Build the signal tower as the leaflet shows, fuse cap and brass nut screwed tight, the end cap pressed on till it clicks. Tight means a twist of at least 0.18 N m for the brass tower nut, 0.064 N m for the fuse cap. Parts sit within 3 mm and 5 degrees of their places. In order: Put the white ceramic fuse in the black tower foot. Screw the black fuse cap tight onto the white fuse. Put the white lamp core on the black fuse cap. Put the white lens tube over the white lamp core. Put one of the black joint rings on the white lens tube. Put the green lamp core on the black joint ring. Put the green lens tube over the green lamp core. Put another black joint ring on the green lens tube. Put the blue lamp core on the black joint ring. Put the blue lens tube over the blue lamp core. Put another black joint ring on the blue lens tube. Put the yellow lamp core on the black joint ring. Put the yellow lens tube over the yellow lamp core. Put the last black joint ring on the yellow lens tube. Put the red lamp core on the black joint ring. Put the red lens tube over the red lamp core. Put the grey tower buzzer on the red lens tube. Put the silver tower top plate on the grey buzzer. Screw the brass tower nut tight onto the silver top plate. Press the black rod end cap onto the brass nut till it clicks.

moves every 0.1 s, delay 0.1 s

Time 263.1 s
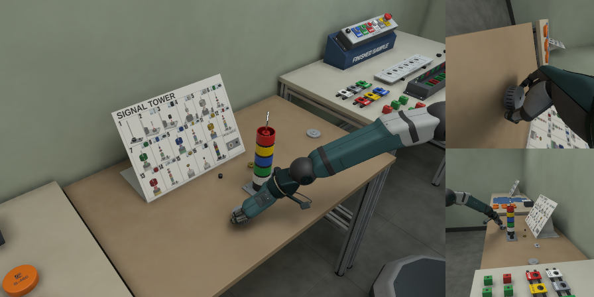C537 R515700434464582544423500436038t515510624i515582625m506543574e635618436

Rt500503500i500495500
Rt500499500i500499500
Rt501504500i501495500m500500499
Rt501511499i501490499m500500497
R500498500t501515498i501486498
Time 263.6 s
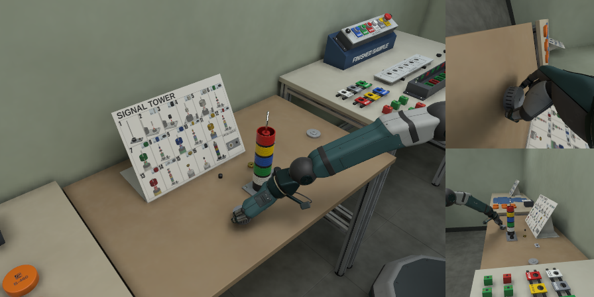C537 R515700434464582544423500436035t515512624i515579626m506543574e635618436

R500491500i501487498m500500497
R500480501t501516498i502484498m500500497
R501468502m500500497
R502459504500501500500m500500497
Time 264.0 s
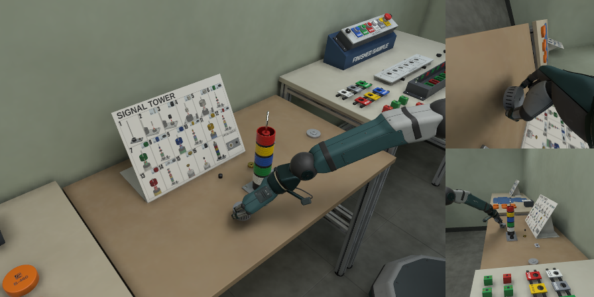C537 R515692435464582544423500436033t515513624i516578626m506544569e637614436

R504452506m500500497
R506448507500501500500
R508447509500502500500m500500497
R508447510
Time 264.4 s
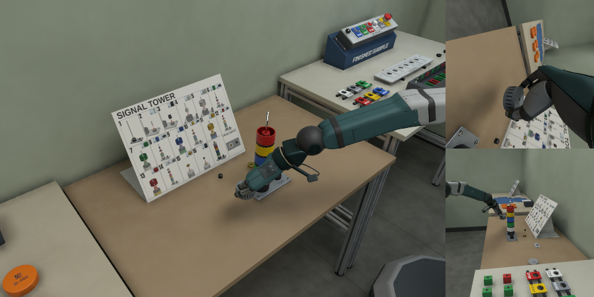C537 R518671437464582544422500438033t515513624i516578626m506544566e643604437

R508447510500502499500
R507447510m500501498
R506448512500502500500
R504448515500502500500
